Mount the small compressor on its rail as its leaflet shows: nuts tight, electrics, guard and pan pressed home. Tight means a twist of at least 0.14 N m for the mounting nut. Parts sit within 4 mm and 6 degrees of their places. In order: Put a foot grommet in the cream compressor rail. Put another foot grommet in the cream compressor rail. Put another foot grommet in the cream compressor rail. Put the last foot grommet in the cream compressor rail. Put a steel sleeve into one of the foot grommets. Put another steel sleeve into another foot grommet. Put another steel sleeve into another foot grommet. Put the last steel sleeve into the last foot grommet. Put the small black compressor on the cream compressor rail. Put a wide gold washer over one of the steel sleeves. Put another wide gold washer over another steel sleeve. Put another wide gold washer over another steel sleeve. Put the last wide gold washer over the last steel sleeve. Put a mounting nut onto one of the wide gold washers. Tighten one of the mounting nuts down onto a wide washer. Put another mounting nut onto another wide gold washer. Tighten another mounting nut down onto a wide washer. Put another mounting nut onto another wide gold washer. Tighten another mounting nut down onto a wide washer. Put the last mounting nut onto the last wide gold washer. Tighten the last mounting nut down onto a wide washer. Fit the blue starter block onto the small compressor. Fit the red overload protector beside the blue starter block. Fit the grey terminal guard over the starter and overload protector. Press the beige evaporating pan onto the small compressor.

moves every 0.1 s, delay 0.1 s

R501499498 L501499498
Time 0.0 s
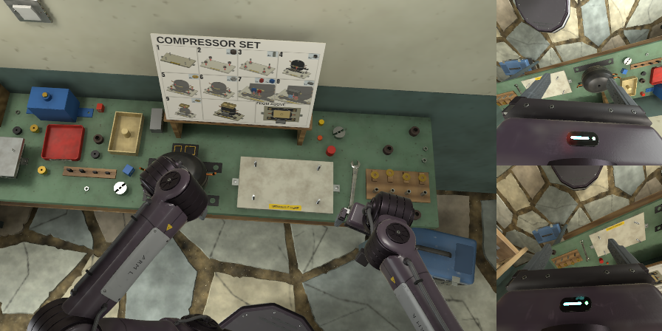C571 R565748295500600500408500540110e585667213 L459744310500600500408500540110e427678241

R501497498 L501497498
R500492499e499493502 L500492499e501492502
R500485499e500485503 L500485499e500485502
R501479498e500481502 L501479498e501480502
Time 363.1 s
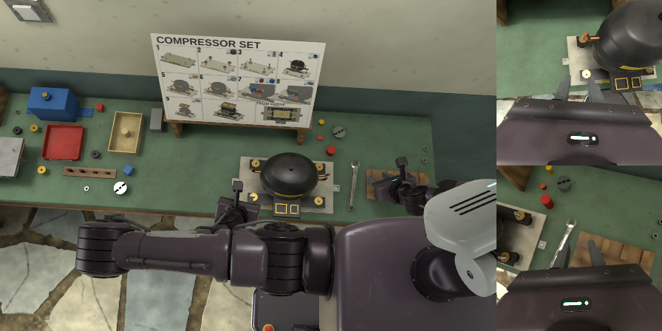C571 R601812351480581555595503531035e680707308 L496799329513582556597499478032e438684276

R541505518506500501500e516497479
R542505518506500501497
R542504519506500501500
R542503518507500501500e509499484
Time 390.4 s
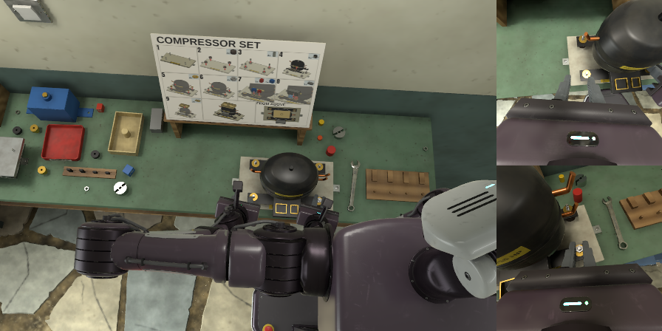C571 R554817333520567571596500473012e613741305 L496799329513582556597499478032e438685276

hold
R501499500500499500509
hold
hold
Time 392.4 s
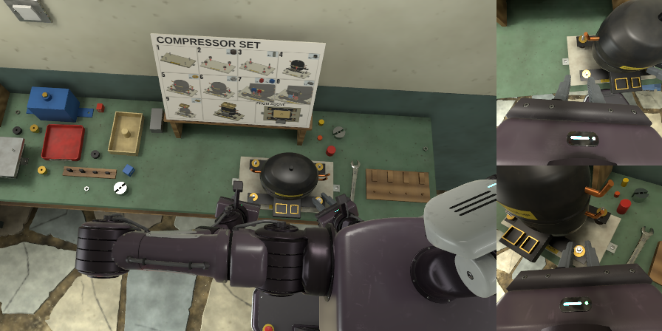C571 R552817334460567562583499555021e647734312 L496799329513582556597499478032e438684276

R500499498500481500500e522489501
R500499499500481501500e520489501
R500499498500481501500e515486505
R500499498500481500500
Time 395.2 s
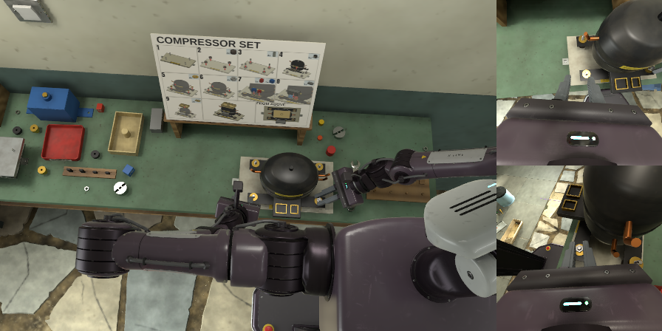C571 R552817332428567481475500597012e650713327 L496799329513582556597499478032e438684276

hold
R501499500500500500497
R501499500500501500500
R500499500501504500500
R500499500501509501500
R500499501500513501500
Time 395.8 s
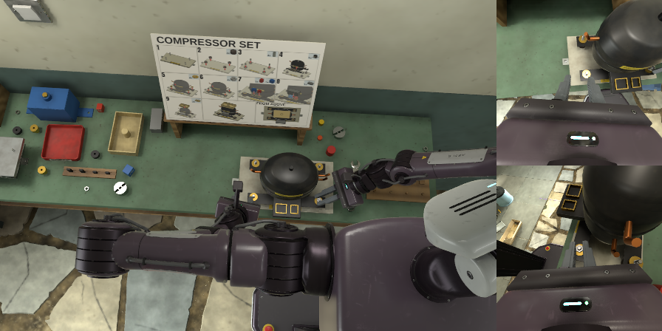C571 R552817332428567485479499598012e653714326 L496799329513582556597499478032e438684276

R500499501500516500500
R500499501500518500500
R500499501500518501500
R500499501500518501500
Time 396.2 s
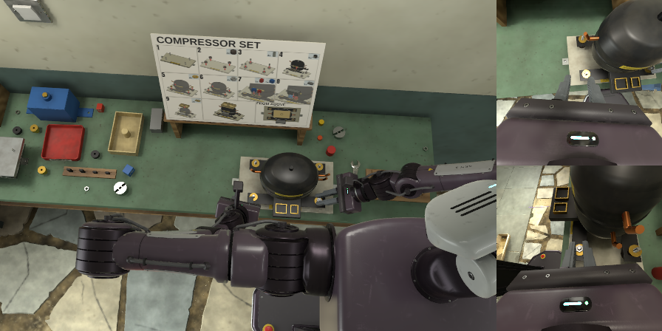C571 R552817332426567503504499600012e658718320 L496799329513582556597499478032e438684276

R500499501500518500500
R500499501500518500500
R501499501500518501500
R501499501500518501500
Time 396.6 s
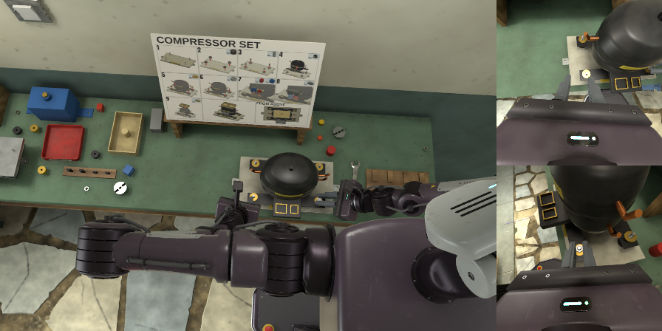C571 R552817332429568521528499596012e660722316 L496799329513582556597499478032e438684276

R501499501500518501500
R501499501501518501500
R501499501501517500500
R501499501500517500500
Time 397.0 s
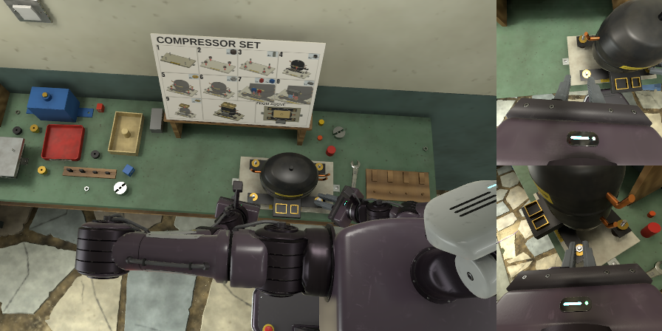C571 R552817333439567543557499582012e659730308 L496799329513582556597499478032e438684276

R501499501500518501500
R501499501500518501500
R501499501500518501500
R501499501500518501500
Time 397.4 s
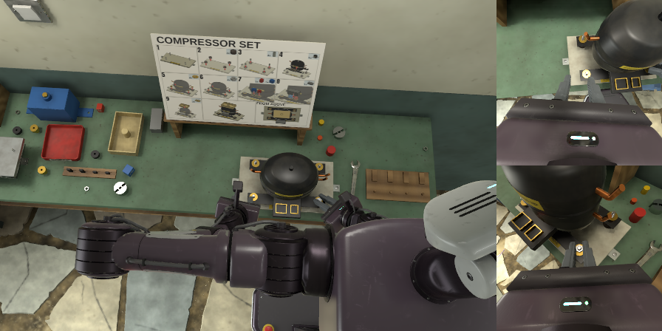C571 R552817333454567558578499563012e654738303 L496799329513582556597499478032e438684276

R501499501501517500500
R502499501501517500500
R502499501500518501500
R502499501500518501500
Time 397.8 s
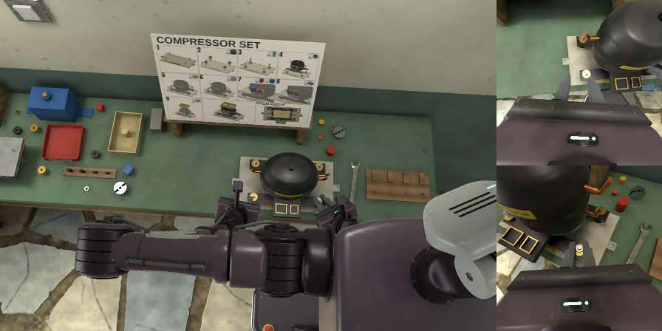C571 R553817333469567567590499543012e647742300 L496799329513582556597499478032e438684276

R502499501501517501500
R502499501501518501500e468507496
R502499501501518500500
R502499501501517500500
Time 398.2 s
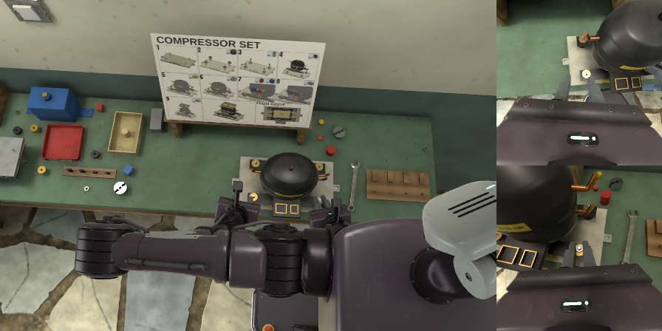C571 R553817333489567573599500516012e634747296 L496799329513582556597499478032e438684276

R502499501500517500500
R502499501500516500500
R502499500501513501500e473496504
R502499501501508501500e482494511
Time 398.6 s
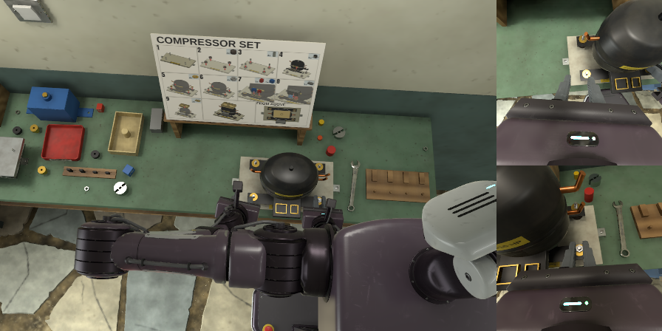C571 R553817333509567573599499489012e619749293 L496799329513582556597499478032e438685276

Re492496507
R501499501501500500500
hold
R501499501501499499509
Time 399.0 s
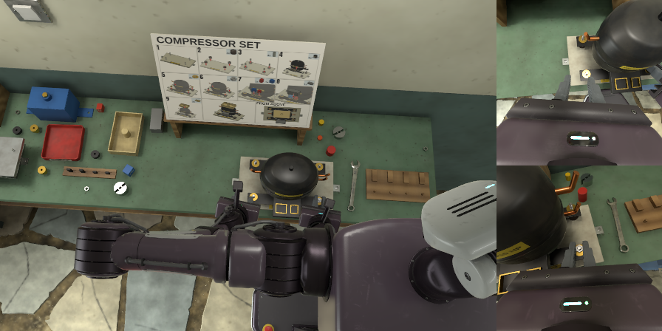C571 R553817333514567573598500481012e615747296 L496799329513582556597499478032e438685276

hold
hold
hold
hold
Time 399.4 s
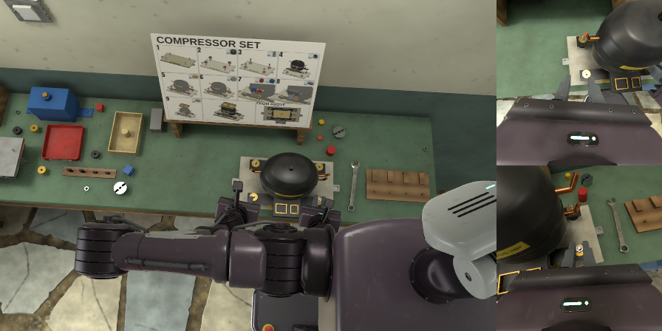C571 R553816334514567573598500481019e615747296 L496799329513582556597499478032e438685276

R500499499500496500500
R499499498500491500500
R500499499501486500500
R500499499501482501500
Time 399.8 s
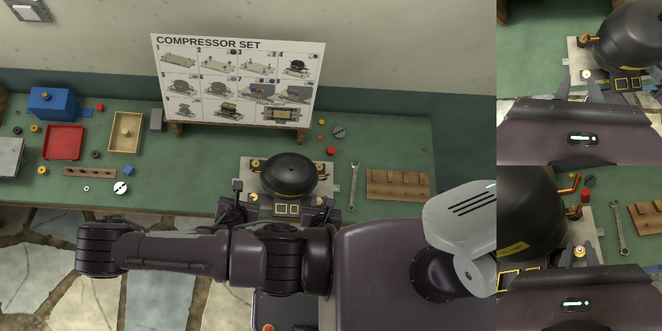C571 R553816334507567574600499491021e621747298 L496799329513582556597499478032e438685276

R500499499500481501500
R500499499500481500500
R500499499500481500500
R499499499500481500500
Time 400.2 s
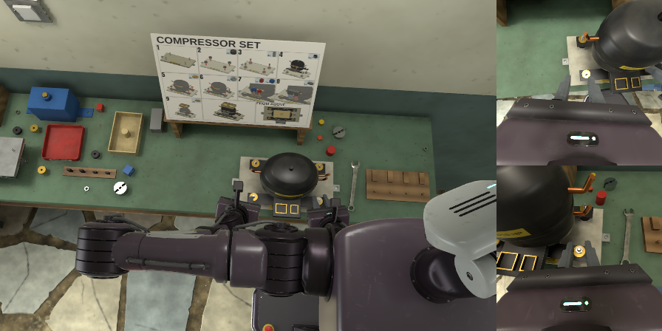C571 R553816334486567573598499520021e636744301 L496799329513582556597499478032e438684276

R499499498500481500500
R500500498500481500500
R500500499500481501500
R500499499499481501500
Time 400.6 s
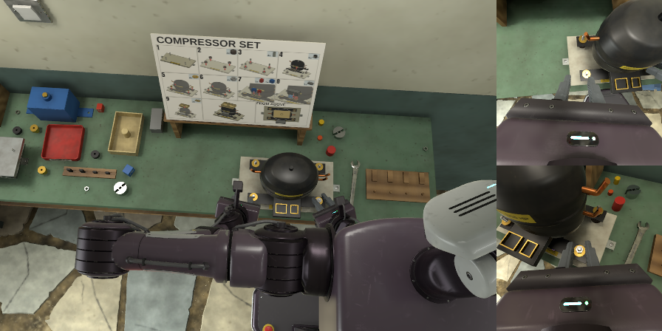C571 R552816334466567566588499547021e648739304 L496799329513582556597499478032e438684276

R501499498499481500500
R500500498500481500500
R500500499500481500500
R500500499500481500500
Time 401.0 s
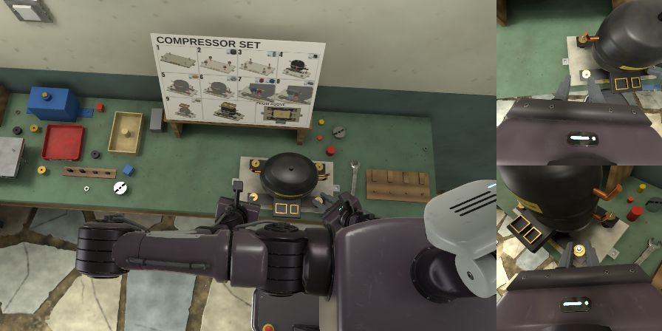C571 R552816333448567553571499571021e657732309 L496799329513582556597499478032e438684276

R500499498500481500500
R500499498500481500500
R501499498500481500500
R501500499500481500500
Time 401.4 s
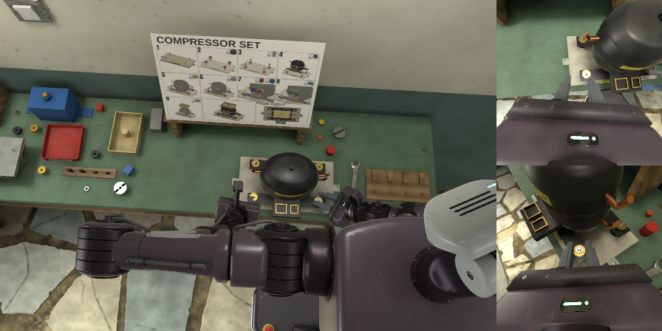C571 R552816333435567536547499588021e660725314 L496799329513582556597499478032e438684276

R500500499500481500500
R500499498500481500500e494484516
R500499497499481500500
R501500498499481500500
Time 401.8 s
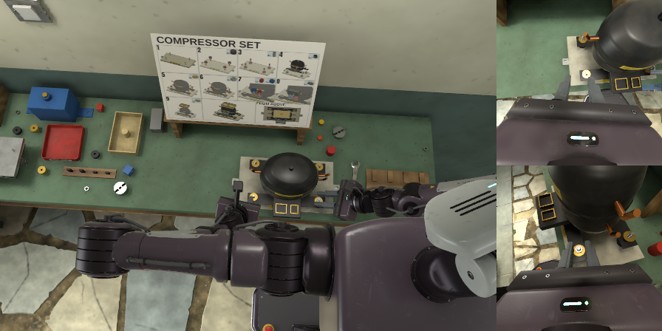C571 R552816333427567515520499598021e658718320 L496799329513582556597499478032e438684276

R501499498500481500500
R501499499500482500500e492494509
R501499498500482500500e490496508
R501499498500481500500e485493511
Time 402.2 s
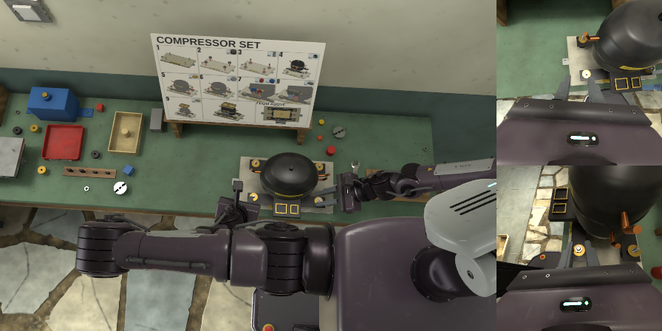C571 R552817332426567494491500600021e654715325 L496799329513582556597499478032e438684276

R500499499500483500500
R501500498500486500500
R501499498500491500500
R501499499
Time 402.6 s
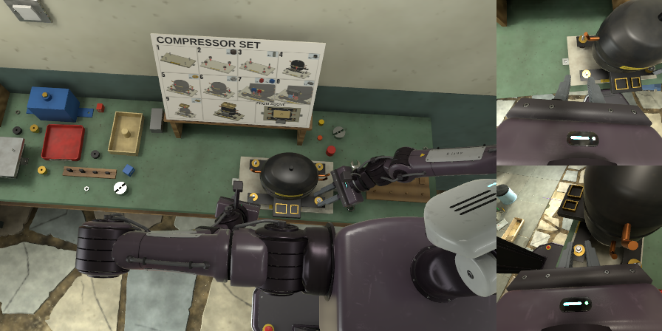C571 R552816332430567476468500595021e648712329 L496799329513582556597499478032e438684276

hold
hold
R501499499501500500497
hold
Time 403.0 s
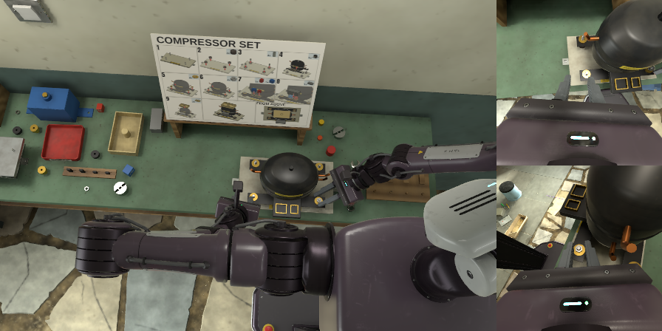C571 R552816332430567475466500594021e648712329 L496799329513582556597499478032e438684276

hold
hold
R501500499500500500497
hold
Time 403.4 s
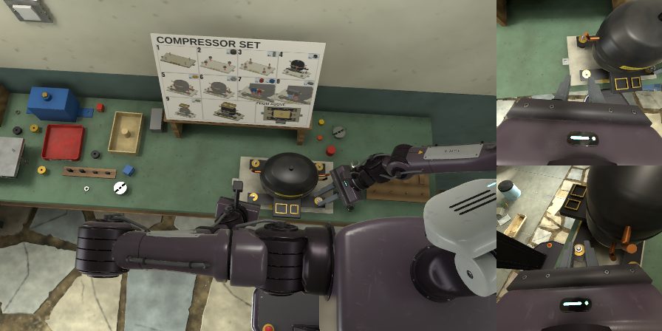C571 R552816332430567476466499594015e648712329 L496799329513582556597499478032e438684276

R501499499500500500497
R500499499
R500499500500500500497
hold
R500499500500501501497
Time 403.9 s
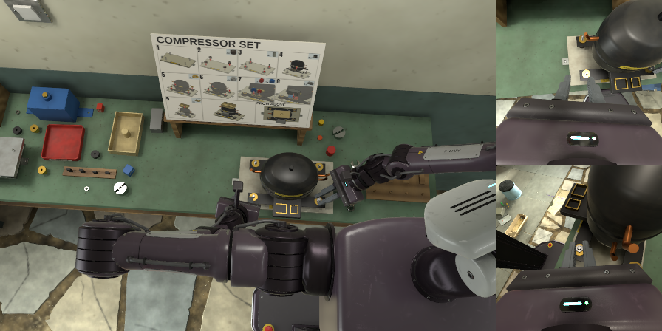C571 R552816331431568475466500594012e648712329 L496799329513582556597499478032e438684276

R500499500500504501500
R500499501501509500500
R500499501501514500500
R500499501500517501500
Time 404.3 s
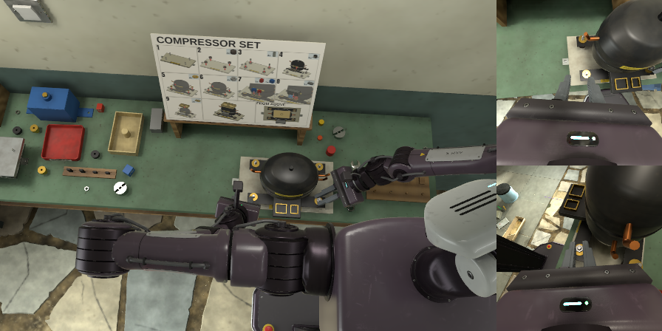C571 R552816332429568482475500597012e652713326 L496799329513582556597499478032e438684276

R500499501500519501500
R500499501500519500500
R500499502500519500500
R500499502500519501500
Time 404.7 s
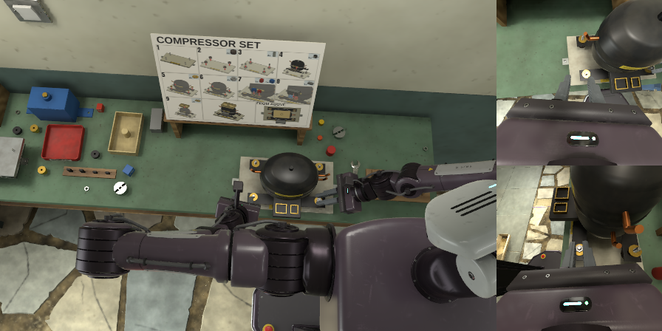C571 R552816332426568503504500600012e658718320 L496799329513582556597499478032e438684276

R500499502501519501500
R500499502501519501500
R500499502500519501500
R500499502500518500500
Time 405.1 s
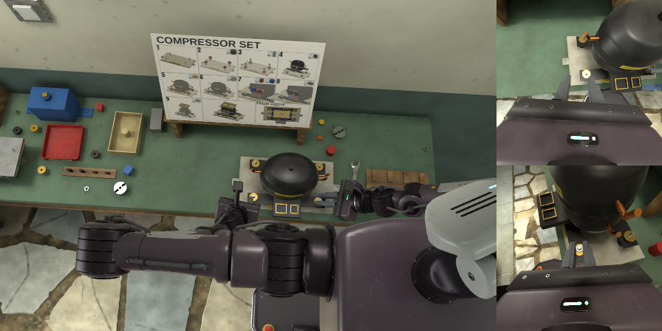C571 R552816332429567522529499596012e661723315 L496799329513582556597499478032e438684276

R501499502500518500500
R501499502500519501500
R501499502501519501500
R501499502501519501500
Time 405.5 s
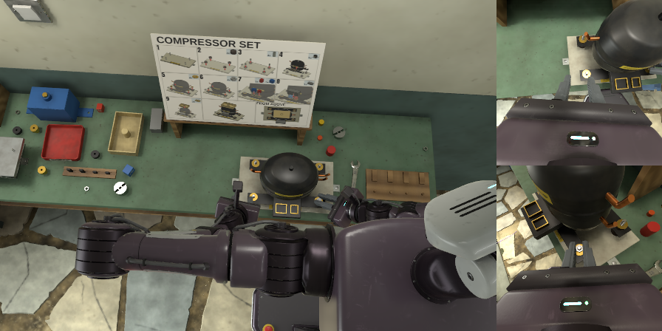C571 R552816333440567544559499581012e659731307 L496799329513582556597499478032e438684276

R501499502501519501500
R501499502500518501500
R501499502500518500500
R501499502501519500500
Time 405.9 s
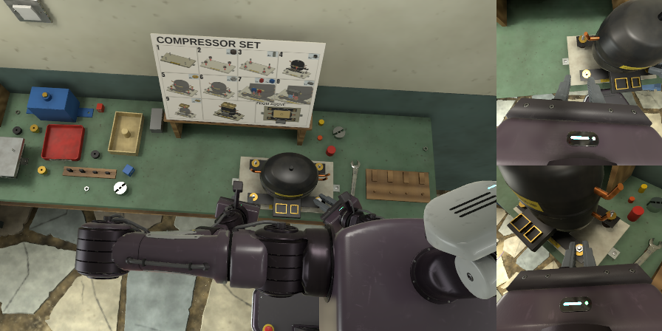C571 R552816333455567559579500561012e653738302 L496799329513582556597499478032e438684276

R501499502501519501500
R501499502501518501500e473512495
R501499502501518501500
R501499502501519501500
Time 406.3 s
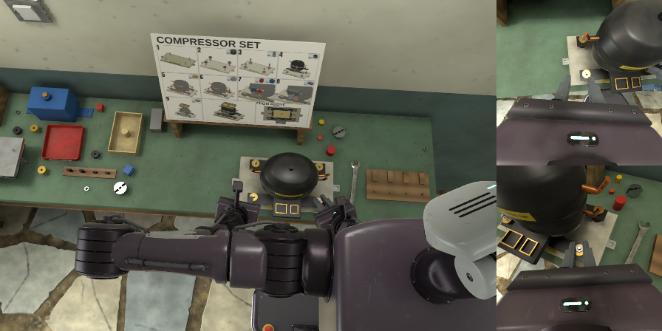C571 R553816333474567570594499535012e642744299 L496799329513582556597499478032e438684276

R501499502501519500500
R502499502500519500500
R502499502501518501500
R502499502501518501500
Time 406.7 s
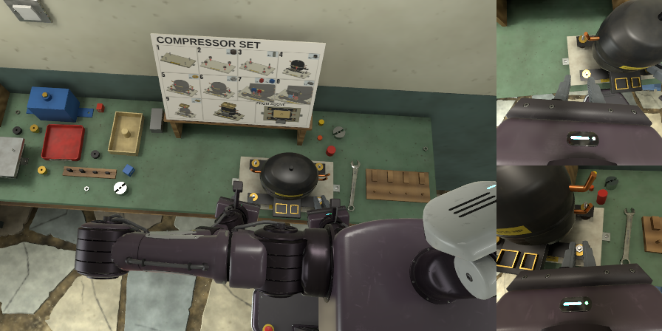C571 R553816333496567574600499506012e627748295 L496799329513582556597499478032e438684276

R502499501501516500500
R501499501501513500500e471496505
R501499501501509500500e480493512
hold
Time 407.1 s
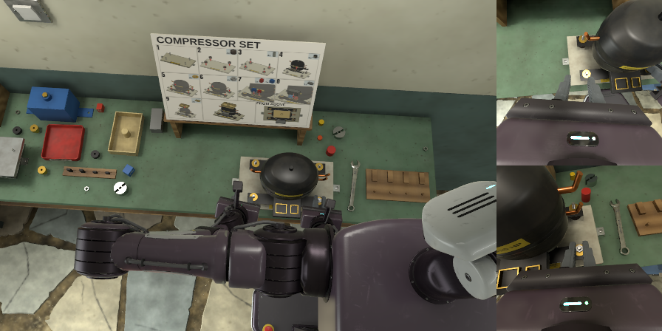C571 R553816333513567573599499483012e615747296 L496799329513582556597499478032e438685276

hold
R501499502501499500509
hold
hold
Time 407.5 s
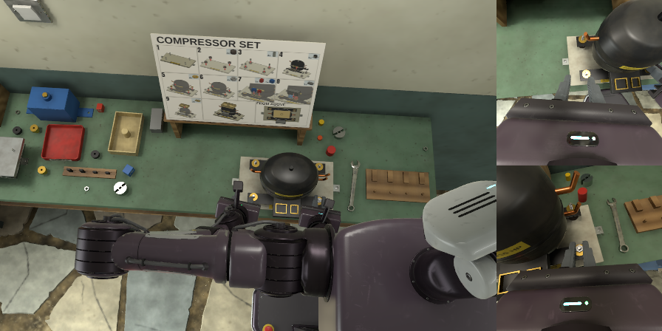C571 R553816333514567573598500481012e615747296 L496799329513582556597499478032e438685276

hold
hold
R500499498501496500500
R499498498500491500500
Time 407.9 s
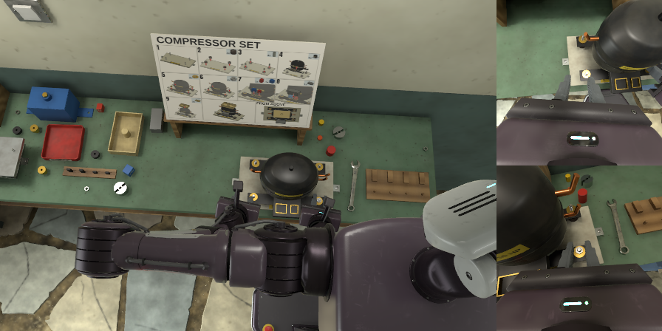C571 R554817334514567573598499482021e615747296 L496799329513582556597499478032e438685276

R500498499500486500500
R501499500500483500500
R500500499500482500500
R500499499500482501500
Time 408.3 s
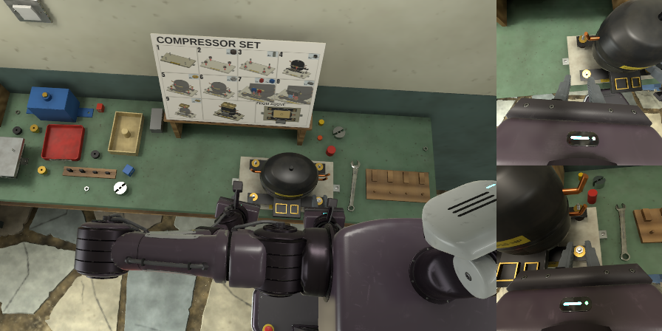C571 R553816334498567574600499504021e629746299 L496799329513582556597499478032e438684276

R499499499500482501500
R499500499500481500500
R500500498500481500500
R501499498500482501500
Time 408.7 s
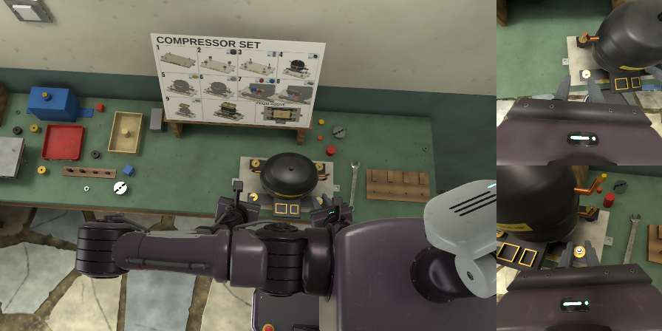C571 R553816334479567571596499529021e639743301 L496799329513582556597499478032e438684276

R500499499500482501500
R500500499500482500500
R500500498500482500500
R500499498500481500500
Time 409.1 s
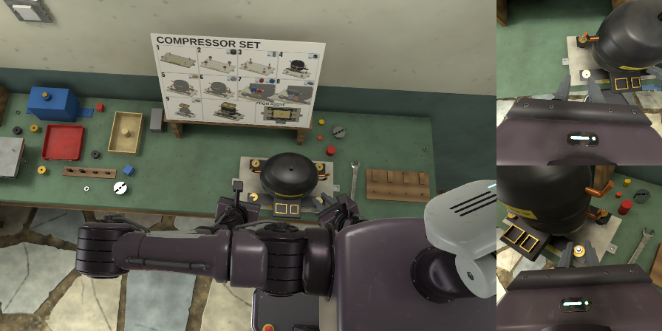C571 R552816334458567561582499557021e652736306 L496799329513582556597499478032e438684276

R501499499500481500500
R501500499500482500500
R500500498500482500500
R500499498500482500500
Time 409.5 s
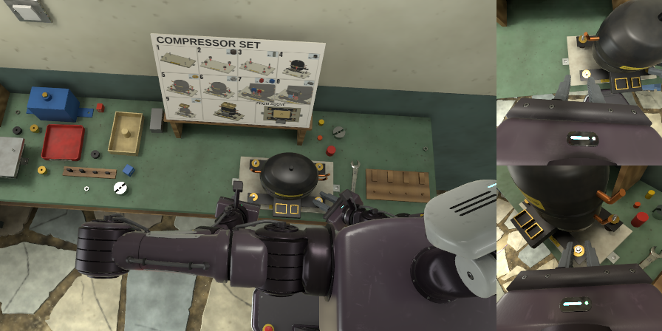C571 R552816333444567549565499576021e657731309 L496799329513582556597499478032e438684276

R500499498499482500500
R500500499499482500500
R500500499500482500500
R501499499500481500500e496484516
